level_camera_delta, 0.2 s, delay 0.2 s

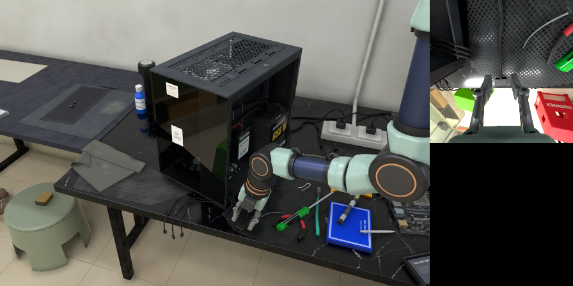R 90 759 697, -19 98 8, 87 21 -45, 38. Base. Camera 789, 1 58 82, 100 -1 0

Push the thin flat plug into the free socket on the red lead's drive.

R498509501500500499485 B500500500
